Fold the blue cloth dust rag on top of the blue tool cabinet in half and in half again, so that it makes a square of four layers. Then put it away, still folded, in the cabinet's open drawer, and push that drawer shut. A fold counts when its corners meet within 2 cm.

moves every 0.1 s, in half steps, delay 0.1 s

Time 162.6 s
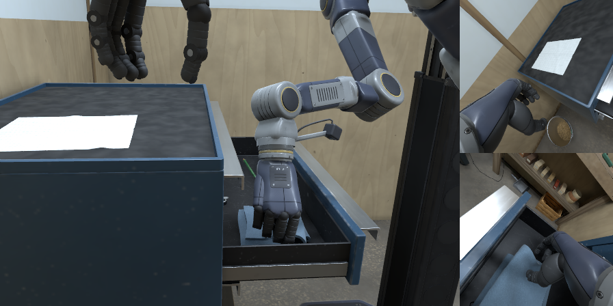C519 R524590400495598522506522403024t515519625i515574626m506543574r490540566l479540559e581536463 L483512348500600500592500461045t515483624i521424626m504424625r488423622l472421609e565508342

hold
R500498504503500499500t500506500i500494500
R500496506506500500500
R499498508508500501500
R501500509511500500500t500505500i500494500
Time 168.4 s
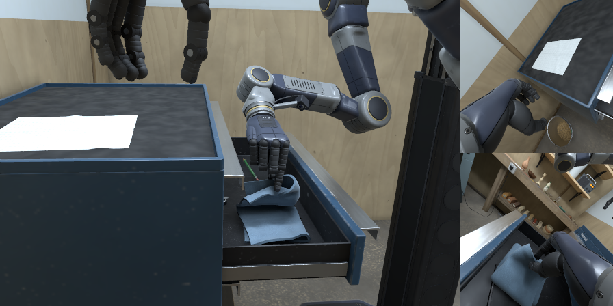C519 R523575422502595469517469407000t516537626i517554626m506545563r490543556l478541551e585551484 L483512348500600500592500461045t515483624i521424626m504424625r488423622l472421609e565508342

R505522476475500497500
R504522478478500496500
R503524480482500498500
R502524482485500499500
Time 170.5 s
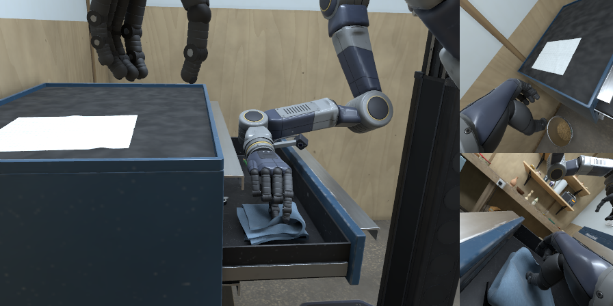C519 R525585410506585447515447417031t515515623i515578625m507544573r490540566l479539560e585550484 L483512348500600500592500461045t515483624i521424626m504424625r488423622l472421609e565508342

R501496496t500497501
R503496497
R503496497t500500501
R504494495t500501501
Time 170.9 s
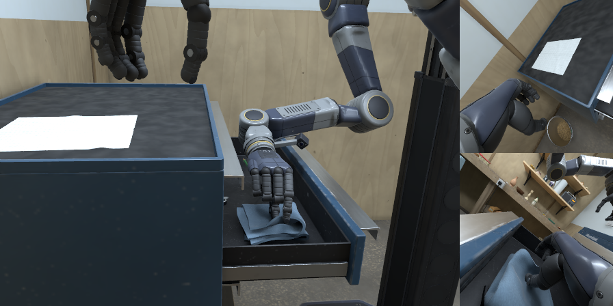C519 R525584409506585447515447417034t515512624i515577625m506544574r490540566l479539560e586550483 L483512348500600500592500461045t515483624i521424626m504424625r488423622l472421609e565508342

R502494494t500502500
R503486497503498499500t500503500
R504474501505498498500t500503500
R502462511510498497500
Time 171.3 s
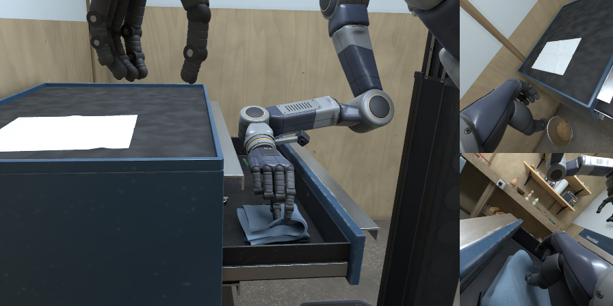C519 R525582408507585449516448416032t515514624i515577625m506544574r490540566l479539560e585550482 L483512348500600500592500461045t515483624i521424626m504424625r488423622l472421609e565508342

R503458520514498497500t500502500
R502466530515498499500
R503476539516496502500
R501482543514496503500
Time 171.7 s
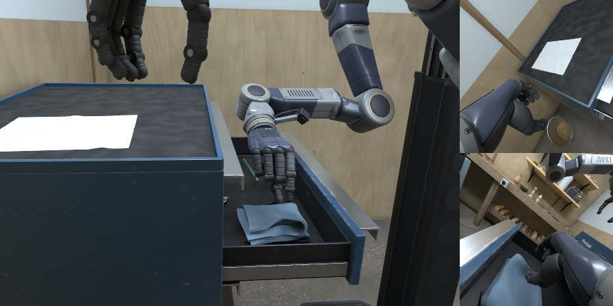C519 R526575413508590458516457411030t515516625i515577625m506544574r490540566l479539560e585549481 L483512348500600500592500461045t515483624i521424626m504424625r488423622l472421609e565508342

R502484541512498502500
R501488532510498502500
R502492522506498502500
R502496511504500501500
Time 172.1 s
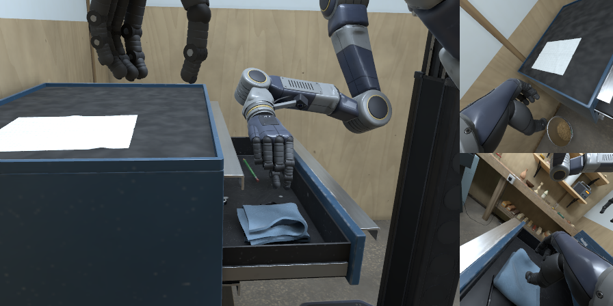C519 R525572421508594465519465408030t515516625i515577625m506544574r490540566l479539560e584550482 L483512348500600500592500461045t515483624i521424626m504424625r488423622l472421609e565508342

hold
hold
hold
hold
R505504491506500502500t500505500i500496501
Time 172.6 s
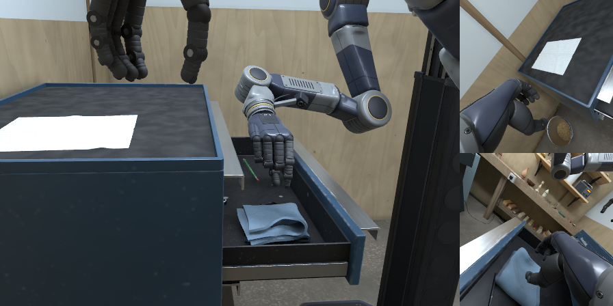C519 R526572422507594467519466408030t515516625i515577625m506544574r490540566l479539560e584550483 L483512348500600500592500461045t515483624i521424626m504424625r488423622l472421609e565508342

R511508476512502502500
R516512463518504504500t500505500i500495500
R519514456521504506500t500504500i500495500
R519516454523504506500t500503499i500494499m500500499
